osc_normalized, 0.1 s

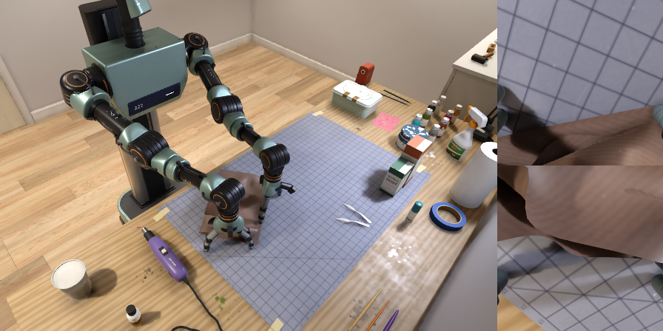R 695 -141 17, 4 -4 -100, 58 82 -1, 122, tips 0 -70 145, 12 69 147, -12 69 146. L 672 75 15, 0 1 -100, 34 -94 -1, 124, tips 0 71 145, 12 -70 147, -12 -70 147. Camera 1114 -515 916, -49 52 -70, 70 71 4

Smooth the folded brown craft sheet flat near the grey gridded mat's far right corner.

[0.000, 0.000, 0.000, 0.000, 0.000, 0.000, -0.94, 0.000, 0.000, 0.000, 0.000, 0.000, 0.000, 0.000, 0.000, 0.000, 0.000, 0.000, 0.000, 0.000, 0.000, 0.000, -0.94, 0.000, 0.000, 0.000, 0.000, 0.000, 0.000, 0.000, 0.000, 0.000]
